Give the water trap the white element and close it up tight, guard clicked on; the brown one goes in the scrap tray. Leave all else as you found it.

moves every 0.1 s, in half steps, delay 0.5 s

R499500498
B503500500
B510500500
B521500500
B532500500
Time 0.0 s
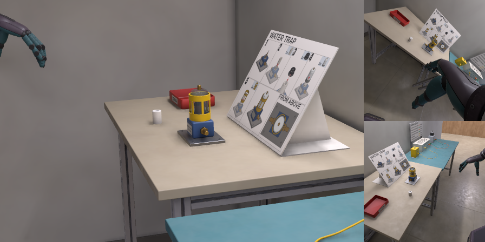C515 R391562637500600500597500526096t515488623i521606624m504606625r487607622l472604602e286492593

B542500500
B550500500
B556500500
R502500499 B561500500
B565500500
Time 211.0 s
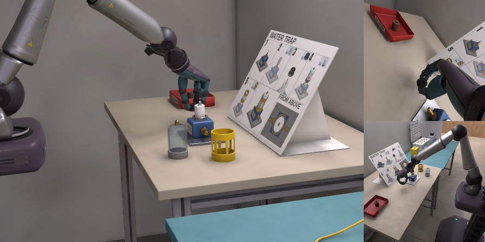C515 R504605692500600500575500566020t515528624i524561625m506565625r490542556l478542551e423502634

R500464478502460499500
R502466478502458499500
R500468477500458500500i498490497
R500470477501458502500t502521493i498489496m499488495
R501472474501458502500
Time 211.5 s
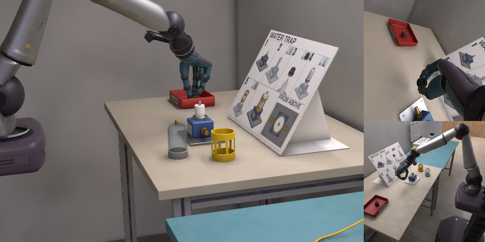C515 R504595689500600500557500582020t515528624i524561625m506565625r490542556l478542551e423502625

R504476471500458500500
R503480467500458500500t503524492i498488496m499487494
R502484465500458500500t503522493
R501488463501458502500t503519494i499490496m500489495
R502494461501458502500
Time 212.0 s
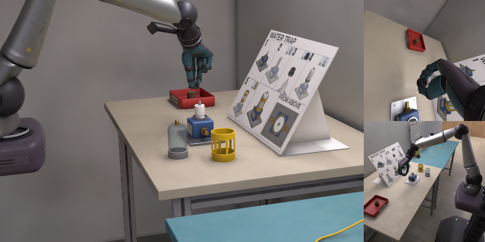C515 R505587685500600500528500596020t514528624i523561625m507565625r490543556l478542551e427504618

R504498460500458500500
R506500459500458500500
R506502459500458500500
R504502460500460500500
R505500462498462501500i498490497
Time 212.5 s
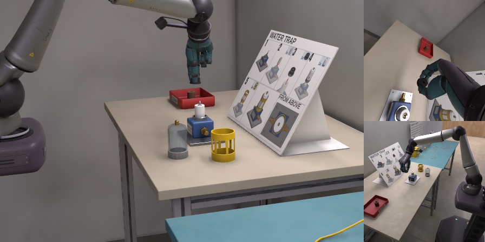C515 R505583678500600500496500600020t514528624i523561625m506565625r490543556l478542551e433509613

R503500463498464501500
R504502466501464502500
R503504467500466500500
R504506471500466500500
R503504473498468501500m499488495
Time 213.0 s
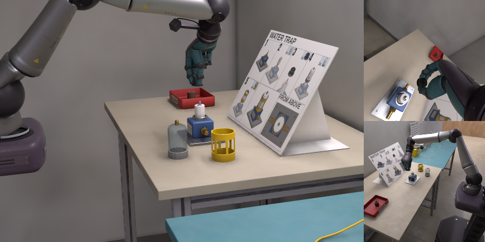C515 R507583669500600501464500593020t515528624i524561625m507565625r490543556l478542551e440515610

R502506478500470500500
R501506480500474500500
R500508487500476500500
R499510492500476500500
R499512496500478500500
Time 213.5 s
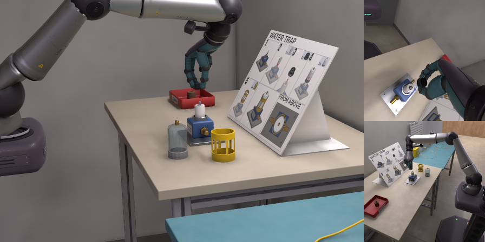C515 R508584661500600500439500580020t515528624i524561625m507565625r490543556l478542551e446521610

R499512498500480500500
hold
R497504499498494501500
hold
hold
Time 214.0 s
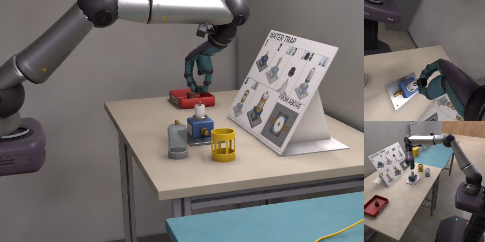C515 R508586657500600500424500565020t515528624i524561625m507565625r490543556l478542551e450525611

hold
R497500499
R497504497
R495506498
R494506496
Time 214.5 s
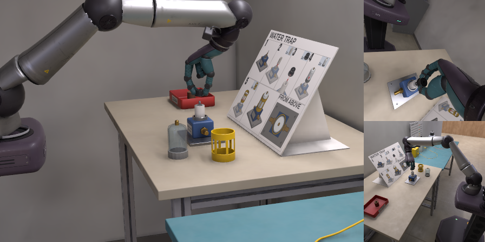C515 R508588657499600500418500558020t515528624i524561625m507565625r490543556l478542551e452527613

R494506496
R496506495
hold
hold
R497498499
hold
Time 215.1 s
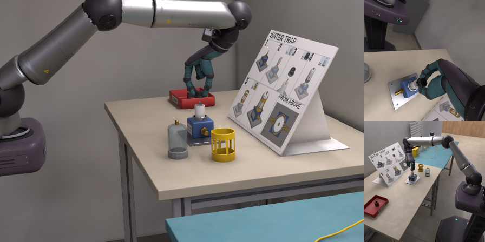C515 R508589657499600500418500558020t515528624i524561625m507565625r490543556l478542551e452527612

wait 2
R497500499
R497502499
R497504499
R497506499
R497508499
R497508499
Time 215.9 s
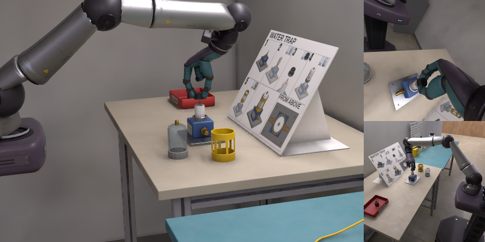C515 R508590656499600500418500558020t515528624i524561625m507565625r490543556l478542551e452527612

R497506499
R497504499
R497506499t504522493i497488496m499486494
Rt504525491i497487495m499485493
Rt504528490i497485494m499484492
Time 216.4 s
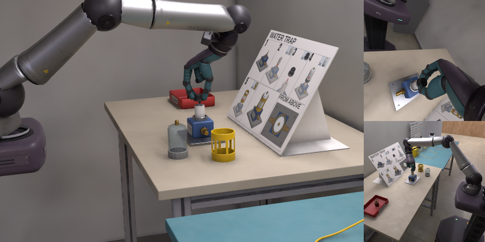C515 R507591656499600500418500558020t515528624i524561625m507565625r490543556l478542551e452527612

R499506498
hold
Ri498486495
hold
hold
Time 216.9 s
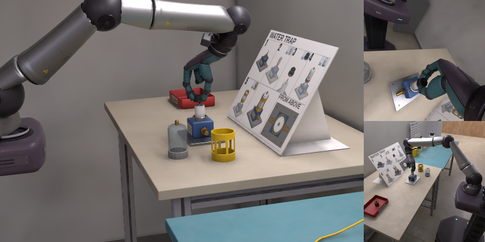C515 R507591656500600500418500558020t515528624i523561625m506564625r490543556l478542551e452527611

R498506501500508500500
R498506501500514500500
R498504501500522500500
R498504501500526500500
R498506501500532500500
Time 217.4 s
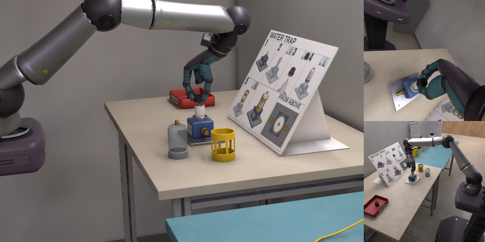C515 R507591656500600500418500558020t515528624i524561625m506564625r490543556l478542551e452527611

R498504501500534500500
R497504499500536500500
R497500499500538500500
R497498499500542500500t501521493i498490496m500488494
R497498499500542500500t502522493i498489496m500487494
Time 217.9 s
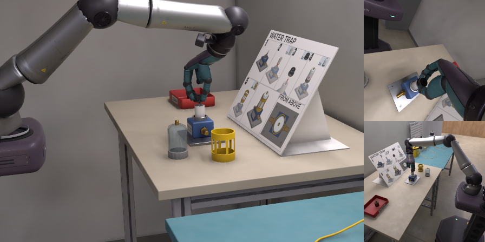C515 R507591657500600500427500568020t515528624i524561625m506564625r490543556l478542551e450526610

R497498499500544500500t502525491i498487495m499485493
R497498499499542498500t504528490i497486495m499484493
R497498499501542497500
R498498501502540499500m499483492
R499500498500538500500t503525492i498487495m499485493
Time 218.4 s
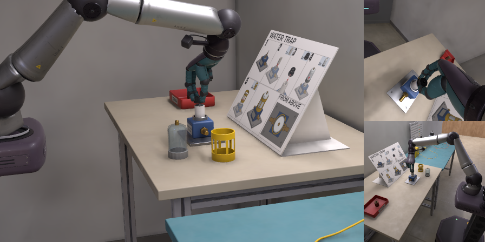C515 R507592657499600500450500587020t515528624i524561625m506565625r490543556l478542551e445521606

R499498498500536500500t504526491i498486495m499484493
R500498500499534498500t503519494i499490496m500488494
R500498500499530498500t503522493i498488496m500486494
R497498499500526500500t503525492i498487495m500485493
R497498499500522500500t501519494i498490496m500488494
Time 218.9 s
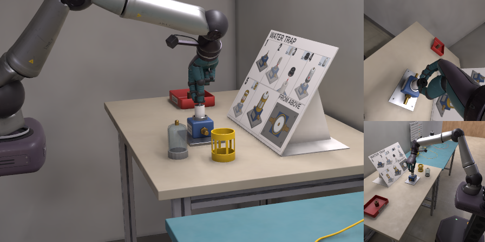C515 R507592657500600500480500598019t514528624i523561625m506565625r490543556l478542551e438514604

R497498499500514500500
Rt502520493i498489496m500487494
Rt502519495i499490497m500488495
hold
hold
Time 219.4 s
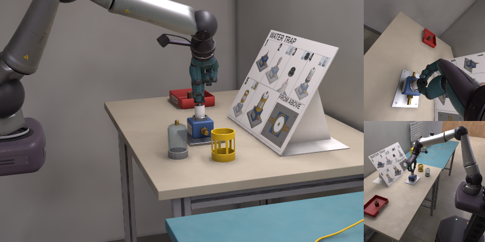C515 R507592657499600500505500600020t515528624i524561625m506565625r490543556l478542551e432509605

hold
hold
R496500500
hold
hold
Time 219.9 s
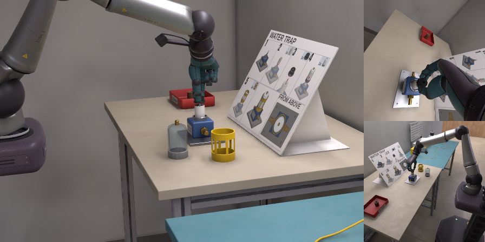C515 R507592657500600500509500600020t514528624i524561625m507565625r490543556l478542551e430508605

Rt504521493i498490496m499487494
Rt504524491i497488495m499485493
Rt505527490i497487495m499484492
R497498499500502500500t505528489i497486495m499483492
R497500499500510500500
R497500499500518500500
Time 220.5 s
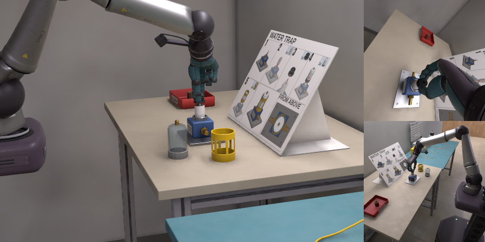C515 R507592657500600500509500600020t514528624i524561625m507565625r490543556l478542551e430508605

R497500499500526500500
R498500501500530500500
R500498500500536500500
R500498500500538500500
R498500501500542500500
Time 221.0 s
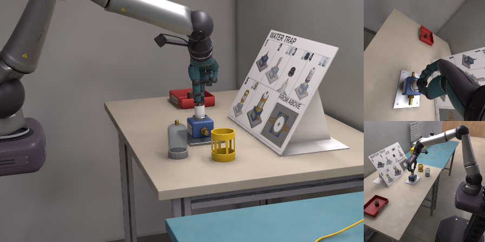C515 R507592657500600500512500599019t515529624i524561625m507565625r490543556l478542551e430508605

R498500501499546498500t503520494i498488496m499486494
R498500501499548498500t503518495i498489496m499487494
R498500501499550498500t503520494m499486494
R497500499502550499500t503523492i498487495m499485493
R497500499500550500500t503527490i498486495m499484492
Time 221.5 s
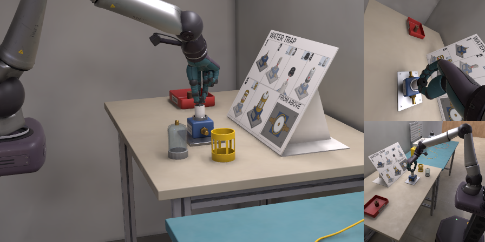C515 R508592657499600500537500593019t515529624i524561625m507565625r490543556l478542551e425504607

R497500499500550500500t504528490i498485495m499483492
R497500499500550500500
R499500498500550500500
R499500498500548500500
R497500499498546501500
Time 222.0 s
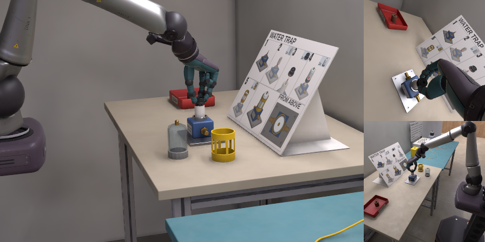C515 R508593658500600500569500572020t515528624i524561625m506565625r490543556l478542551e417499614

R497500499498542501500
R497500499498538501500
R497500499498536501500
R497500499498532501500
R497500499498526501500
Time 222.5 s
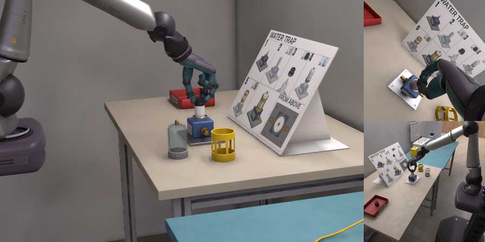C515 R508593658500600501591500541019t515528624i524560625m507565625r490543556l478542551e411496623

R497500499498516501500
hold
hold
hold
R497500499501512502500
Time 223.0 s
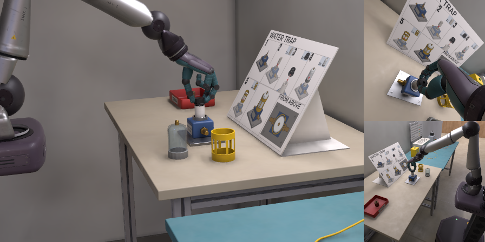C515 R508593658500600500599499513019t515528624i524560625m507565625r490543556l478542551e407496633

R497500499501526502500
R497500499500538500500
R497500499498546501500
R497502499499552503500
R499500498499556503500
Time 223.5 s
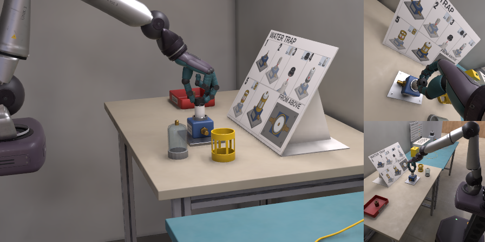C515 R508593658501600500600499508019t514528624i524560625m507565625r490543556l478542551e407496636

R499502498500562500500
R499502498500566500500
R497502499500570500500
R499502498499572503500
R499502498499574503500
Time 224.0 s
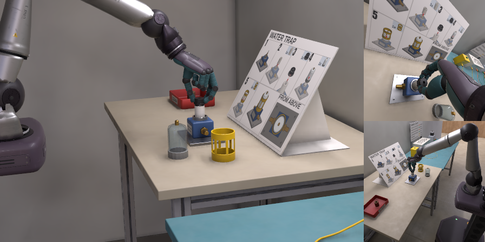C515 R509593658500600500597500476019t515528624i524560625m507565625r490543556l478542551e405497645

R497502499499574503500
R497502499500574500500
R497502499500574500500
R497502499501572502500
R497502499501570502500
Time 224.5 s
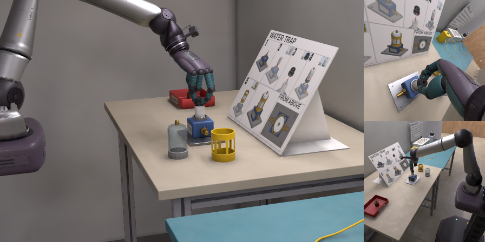C515 R509593657501600500572500431019t515528624i524560625m507565625r490543556l478542551e407503659

R497502499501566502500
R498504501503562501500
R498504501503556501500
R498504501503550501500
R498504501501544502500
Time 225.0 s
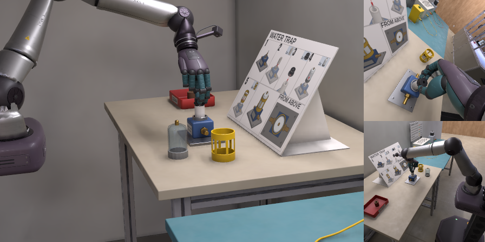C515 R509593657501600499524499403019t515528624i524560625m507565625r490543556l478542551e415513671

R498502501503538501500
R498502501503524501500
hold
hold
hold
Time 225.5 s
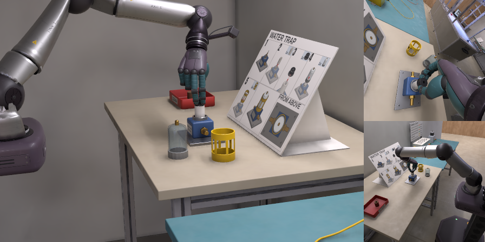C515 R509593657500600499479499402019t515528624i524560625m507565625r490543556l478542551e425522674

Rt503515496i498493498m499491497
Rt499500500i500499500m500499500
Rt500498500i500502500m500502500
Rt500496500i500504500m500504500
Rt500490500i500513499m500511500r500499502l500499501
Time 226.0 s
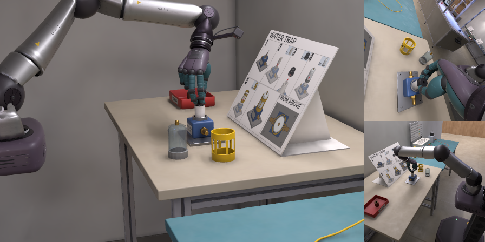C515 R509593656500600499465499406019t515528624i524560625m507565625r490543556l478542551e429525674

Ri500515499m500513500r500497503l501497503
Rt500494500i499515499m500509500r500498506l501498505
Rt500499500i499505500m500501500r500499504
Ri500499500r500500503
Rr500500502l500501503
